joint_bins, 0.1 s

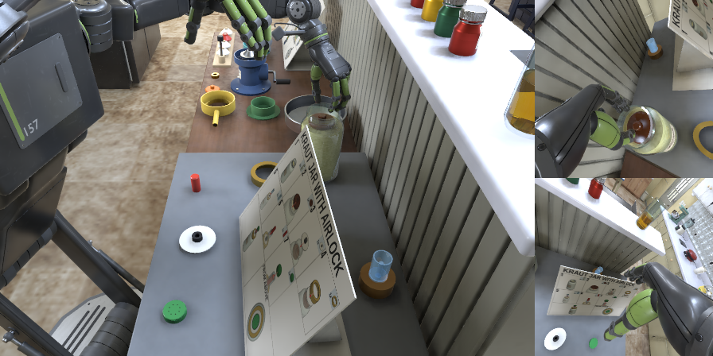R joints 125 6 -79 88 -93 101 -98, 423 66 1298, 0 0 -100, 100 0 0, 96, tips 15 -12 123, 21 106 124, 4 106 125, -13 107 122, -28 104 102. L joints 77 74 -76 85 100 -57 -23, 523 420 1022, 0 0 -100, -86 50 0, 37, tips 15 -23 124, 24 -71 126, 7 -78 126, -10 -41 65, -21 -39 60. Torso joints 472. Base. Camera 666 -490 1540, -24 73 -64, 95 31 0

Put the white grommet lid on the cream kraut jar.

128 128 128 128 128 128 128 255 128 128 128 128 128 128 128 128 128 128 128 128 128 128 128 128 128 128 128 128 128 128 98 128 128 128 128 128 128 128 128 128 128 128 128 128 128 128 128 128 128 128
